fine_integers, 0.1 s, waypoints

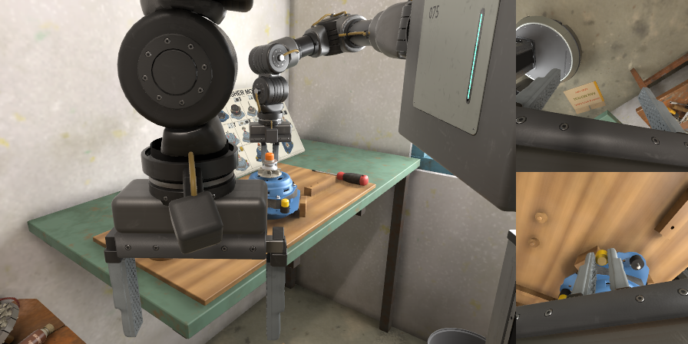R 377 -487 101, 1 0 -100, -99 -12 -1, 17. L 420 271 205, 0 0 -100, 100 1 0, 110. Base. Camera 357 541 430, 5 -95 -32, -100 -5 -1
37686,-48665,10102,-23503,20791,-138,1679,41967,27141,20511,22140,22273,-40,11000,0,0,0

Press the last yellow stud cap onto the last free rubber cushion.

32277,-44569,11513,-23238,21118,-59,0,41996,27143,20474,22072,22170,-125,11000,-1,0,5
